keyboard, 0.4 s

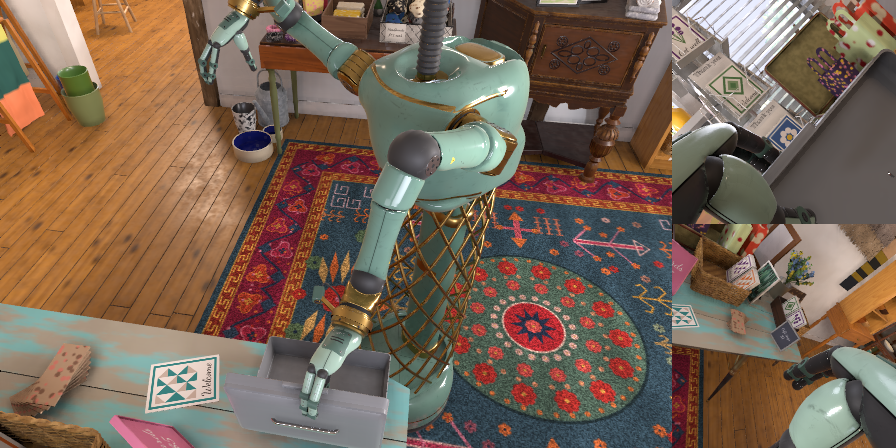R -216 412 905, 0 100 0, -82 0 -57, 81, tips 13 -10 103, 18 89 104, 3 90 105. L -33 661 323, -21 85 -48, 34 53 78, 30, tips 13 -18 105, 17 -61 105, 4 -60 105. Camera 864, 0 68 73, 100 0 0

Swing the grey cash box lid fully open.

L> a6 f10 s31 i3 l1 thumb 0 -5 -1 index 0 3 0
